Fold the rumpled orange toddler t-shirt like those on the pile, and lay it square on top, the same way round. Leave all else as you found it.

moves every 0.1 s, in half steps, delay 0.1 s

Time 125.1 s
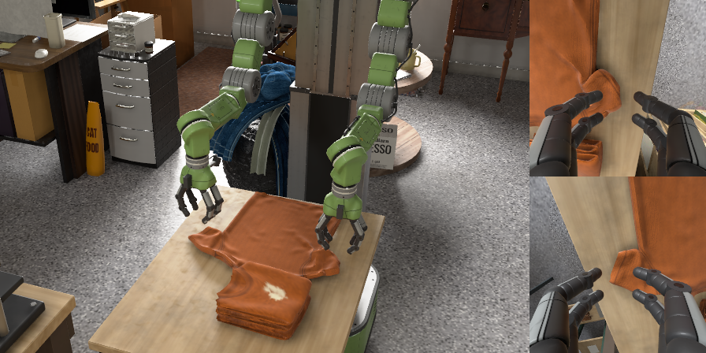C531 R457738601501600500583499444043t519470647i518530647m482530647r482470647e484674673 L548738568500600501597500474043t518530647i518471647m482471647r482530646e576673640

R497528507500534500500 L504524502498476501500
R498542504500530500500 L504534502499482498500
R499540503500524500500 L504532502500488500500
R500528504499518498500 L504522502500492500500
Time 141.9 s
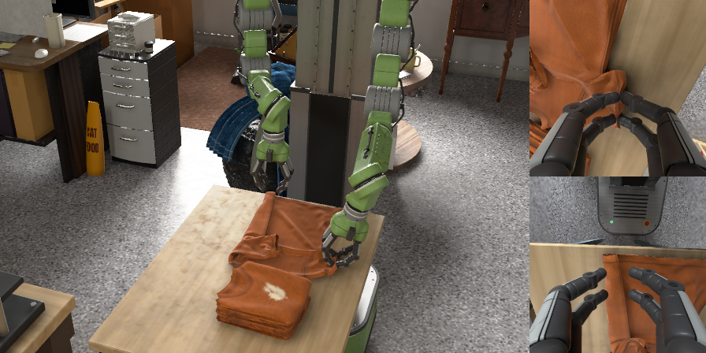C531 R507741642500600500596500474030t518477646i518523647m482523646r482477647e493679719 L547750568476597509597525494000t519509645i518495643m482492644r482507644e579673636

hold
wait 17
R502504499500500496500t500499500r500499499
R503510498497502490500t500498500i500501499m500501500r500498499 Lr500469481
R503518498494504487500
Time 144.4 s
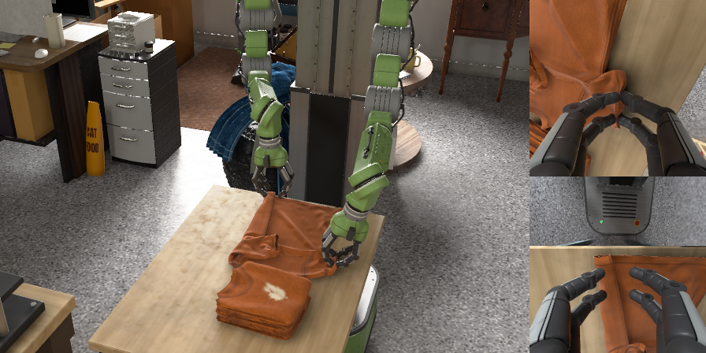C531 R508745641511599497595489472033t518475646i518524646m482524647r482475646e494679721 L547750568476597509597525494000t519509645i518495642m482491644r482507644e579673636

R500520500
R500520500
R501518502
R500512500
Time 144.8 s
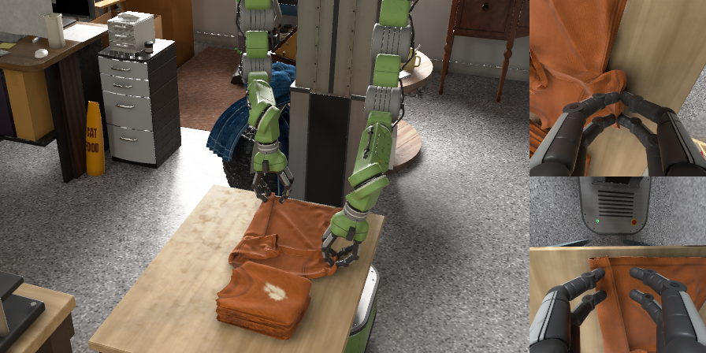C531 R509749641514599496595485471034t518475646i518525647m482525647r482475646e494680721 L547750568476597509597525494000t519509645i518495642m482491645r482507644e579673636

R501506502
R504504500
R507502500
R511502498
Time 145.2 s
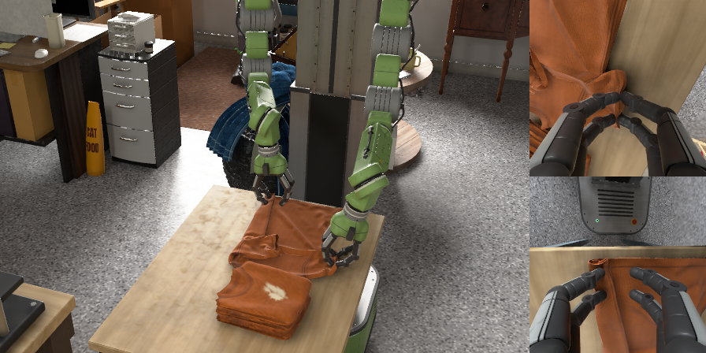C531 R509751641514599495595485471033t518475646i518525647m482525647r482475646e494680720 L547750568476597509597525494000t519509645i518495642m482491645r482507644e579673636

R513500499
R515498498t500500501r500500501
R517498497
R518500496
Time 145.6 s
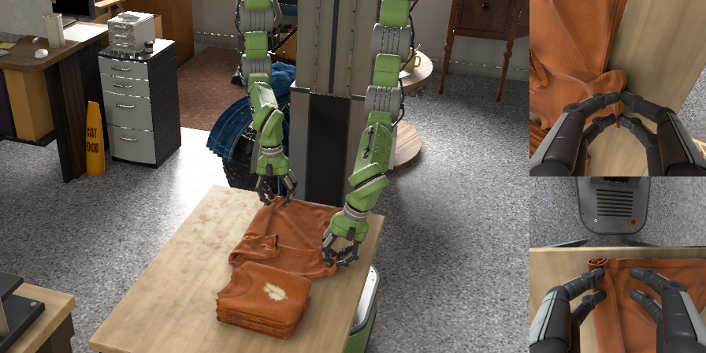C531 R512751640514599495595486471034t518475646i518525647m482525647r482475647e493680719 L547750568476597509597525494000t519509645i518495642m482491645r482507644e579673636

R516500495
R514500496
R515502498t500499500
R513502499
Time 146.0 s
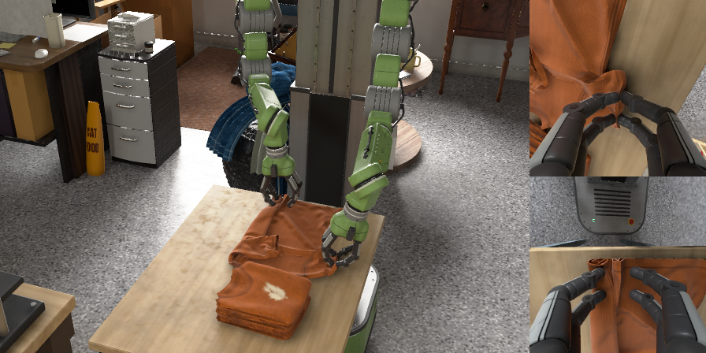C531 R515751639514599495595486471034t518475647i518525647m482525647r482474647e493680718 L547750568476597509597525494000t519509645i518495642m482491645r482507644e579673636

R513500499r500501499
R512500500
R507500500t500500499
hold
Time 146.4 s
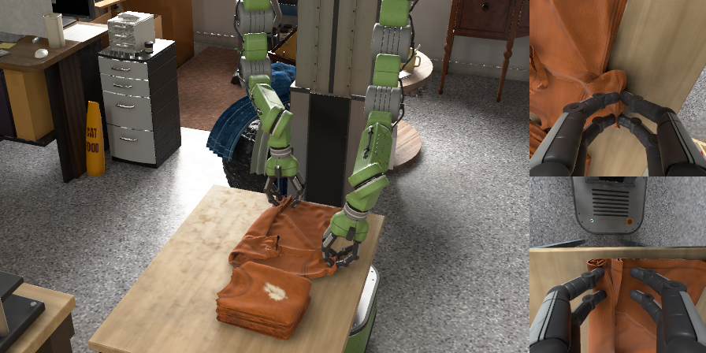C531 R518751638514599495595486471034t518474647i518525647m482525647r482475646e493680716 L547750568476597509597525494000t519509645i518495642m482491645r482507644e579673636

hold
hold
Rt500501500
hold
Rt500501501
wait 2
Rr500500501
R501500502
Rt501499500
hold
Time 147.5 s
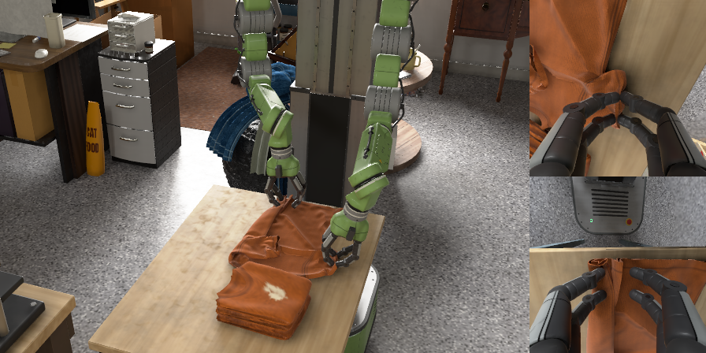C531 R518751638514599495595485471034t519475647i518525647m482525647r482475647e493680716 L547750568476597509597525494000t519509645i518495642m482491645r482507644e579673636

hold
hold
hold
Rt499500500r500500499
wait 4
R498500501t500499500
R494500501
R490500503
R487500506r500500501
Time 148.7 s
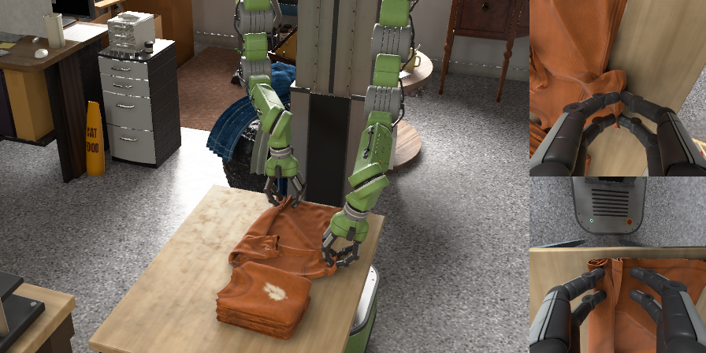C531 R517751638514599495595485471034t518475647i518525647m482525647r482475646e493680716 L547750568476597509597525494000t519509645i518495642m482491645r482507644e579673636

R485500507
R486498508
R486498508
R485500507
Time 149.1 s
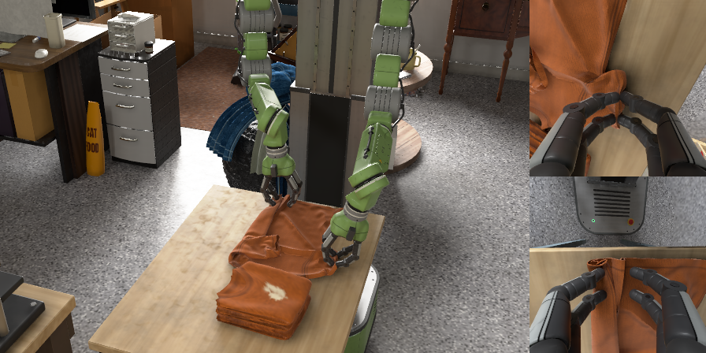C531 R514751639514599495595485471034t518475647i518525647m482525647r482475647e493680718 L547750568476597509597525494000t519509645i518495642m482491645r482507644e579673636

R487500506
R488500507t501499500
R488500507r500499500
R490500506
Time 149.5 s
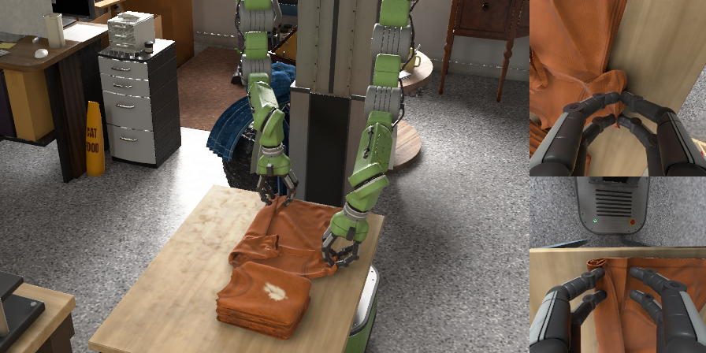C531 R512751640514599495595485471034t519475647i518525647m482525647r482475647e493680719 L547750568476597509597525494000t519509645i518495642m482491645r482507644e579673636

R491500505
R494500501
hold
Rt499500500
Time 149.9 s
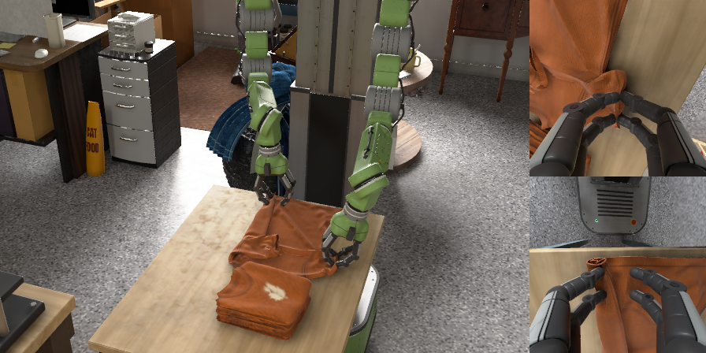C531 R510751641514599495595485471034t519474646i518525647m482525647r482475647e494680720 L547750568476597509597525494000t519509645i518495642m482491645r482507644e579673636

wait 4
Rt500501500r500499499
hold
R499494503 L501498502500500504500
R499482503 L501498502502500508500
R504468502r500500501 L503498501506500513500
R511458498 L503494501506500517500
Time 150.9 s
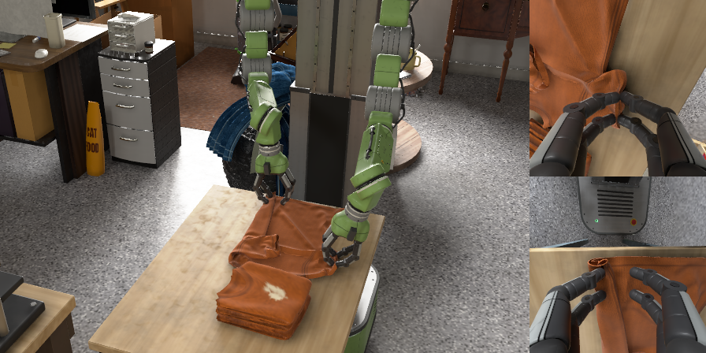C531 R510750641514599495595485471033t518476646i518525647m482525647r482474646e494680721 L547750569473596509596527494000t519509645i518495642m482491645r482507644e580672636

R525462494t500499500i500501500m500501500 L504494502506500522500
R543480486501502502500 L502496503506500522500
R559494481502502503500t500498500i500502500m500501500r500499500 L501494502508500521500
R564500478i500501500m500501500 L503494501507500519500
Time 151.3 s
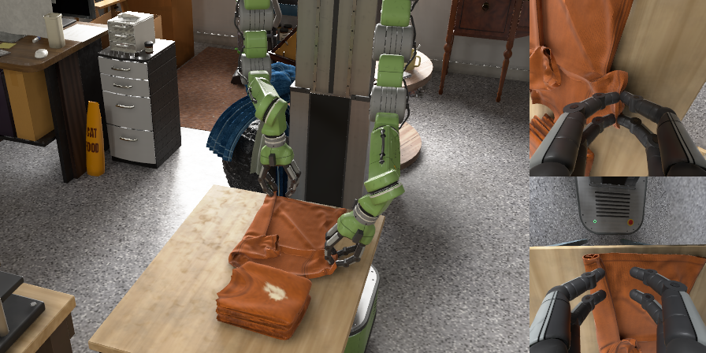C531 R515743639513599495595486471034t518475646i518525647m482525647r482474647e493680718 L547749569460591514591541496000t519509645i518495642m482491645r482507644e583672634

R565498479501502502500i500501500m500501500 L503494501507500519500
R567498483501502502500m500501500 L503494501507500519500
R568498484501502502500t500499500i500501500m500501500r500499500 L501496502508500521500
R565496484i500501500m500501500 L501496502508500521500
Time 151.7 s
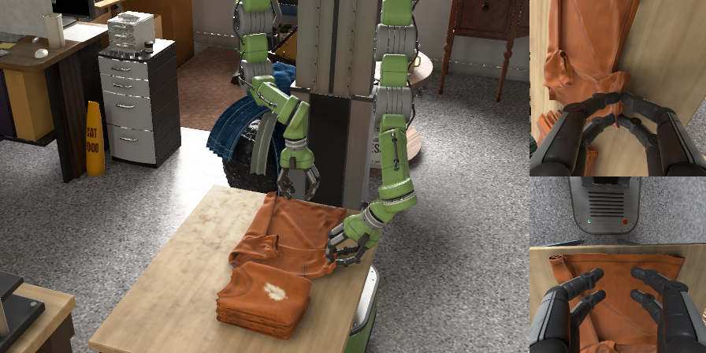C531 R527743635511599496594488469037t518473646i518526647m482526647r482473647e493681709 L547748568449584518585552498000t519509645i518495642m482491645r482506644e585670630

R562496483500502500500t500499500i500502500m500502500r500498500 L502494499507500519500
R561496481501502502500t500499500r500499500 L503494501505500520500m500533479
R559496481t500499500r500499500 L501494502505500520500
R560496482501500502500t500499500r500499500 L502496503507500519500
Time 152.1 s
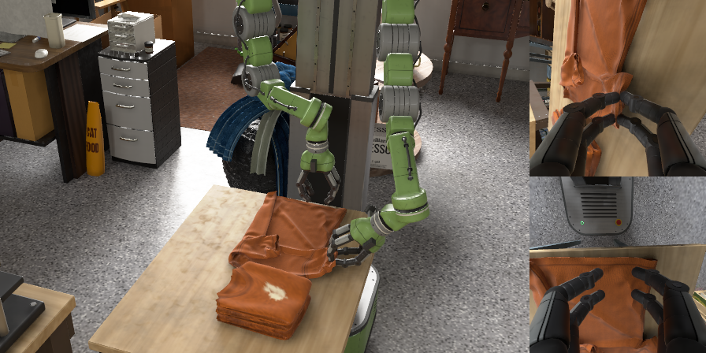C531 R542743631508600497594491468040t518472646i518528647m482528647r482472647e498681700 L547747568436574522576565501000t519509645i518495642m482491645r482506644e588667624

R558504483 L501496502507500515500
R553518484 L501496502503500510500
R542528488 L499496503501500506500
R528528492 L498496504
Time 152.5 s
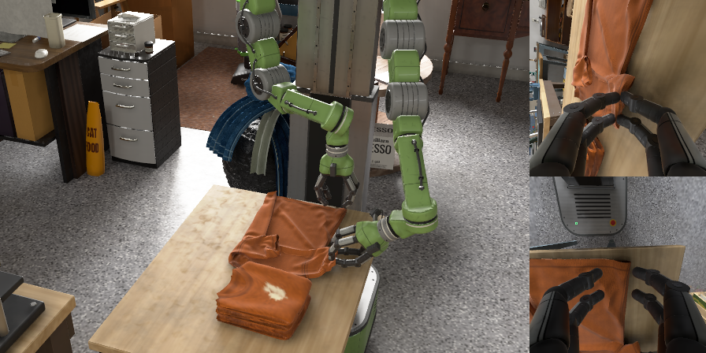C531 R554744627507600498594493468041t518471646i518528647m482529647r482471647e505679691 L547746568428565525568573504000t519510645i518496642m482491645r482506644e590661616

R517520497
R507510500
hold
hold
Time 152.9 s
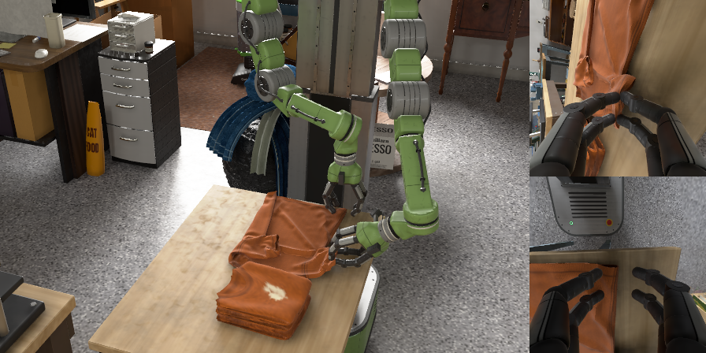C531 R559749625507600498594492468041t518471646i518528647m482529647r482471647e508679689 L547746568427564525567574504000t519510645i518496642m482491645r482506644e590660614

hold
R498498501
hold
R497498502
R497498502
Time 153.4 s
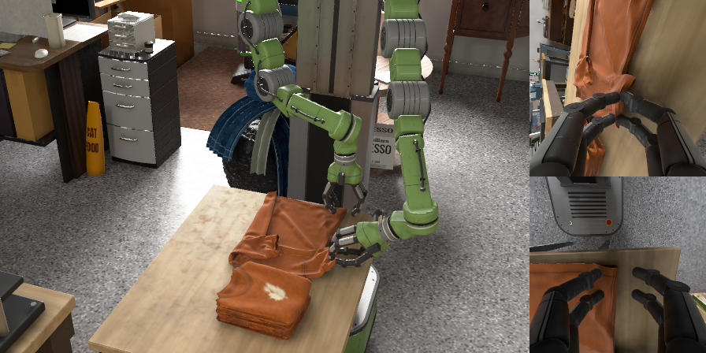C531 R559749625508600497594492468041t518471646i518528647m482529647r482471647e508679689 L547746568427564525567574504000t519510645i518496642m482491645r482506644e590660614

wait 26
Li500527483
hold
hold
hold
hold
hold
hold
hold
hold
hold
hold
hold
hold
Lt500477487
hold
hold
hold
hold
R499506498
R497514495
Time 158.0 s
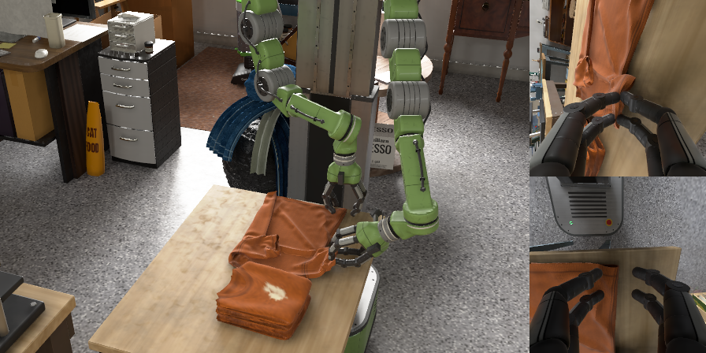C531 R558749625508600497594492468041t518471646i518528647m482529647r482471647e507679689 L547746568427564525567574504000t519510645i518496642m482491645r482506644e590660614

R497518495
R499518498
R500512500
R498508501t500503500i500498500m500497500r500503500
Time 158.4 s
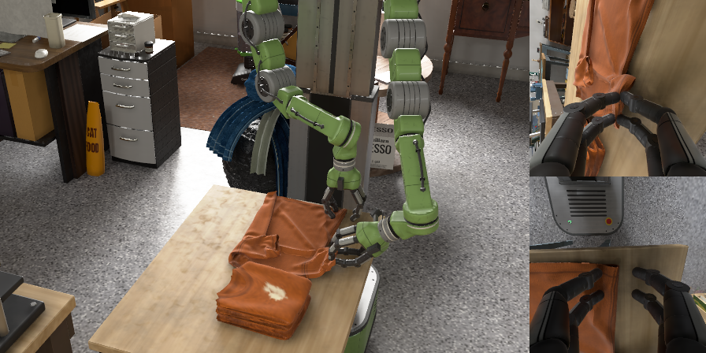C531 R558752624508600497594492468041t518471646i518528647m482529647r482471647e508679687 L547746568427564525567574504000t519510645i518496642m482491645r482506644e590660614

R497508502t500506499i500491498m500491498r500509498
R495508503500500500500t500513496i500480494m500481494r500520494
R495506503t500522492i500469487m500469487r500531488
R495504503t500524491i500468484m500468485r500532485
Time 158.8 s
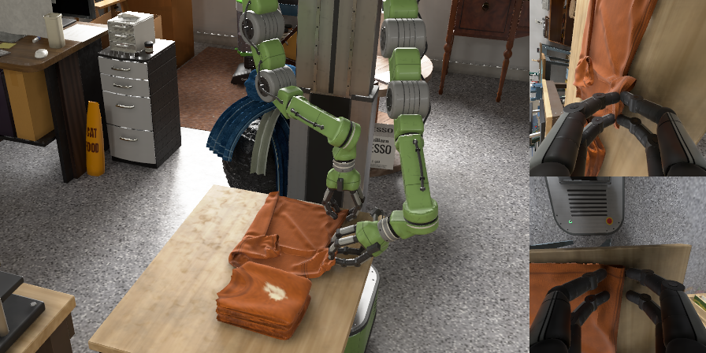C531 R558753624507600498594493468017t518481644i518515643m482515643r482485643e508679687 L547746568427564525567574504000t519510645i518496642m482491645r482506644e590660614

R495502503t500517494i500478490m500478490r500522490
Rt500512496i500485494m500482493r500518493
R494500506
R493502504t500515494i500481491m500479489r500522489
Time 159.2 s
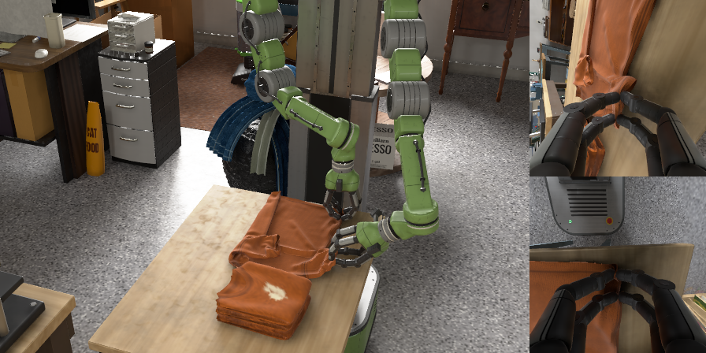C531 R557754624507600497594492468000t518490642i518505641m482508642r482492642e508679688 L547746568427564525567574504000t519510645i518496642m482491645r482506644e590660614

R493502504i500480490m500477488r500523488
R493504504t500517492i500477488m500475486r500525486
R492504502t500519491i500475486m500473485r500527485 L499498503
R492504502t500519490i500474485m500472484r500528484
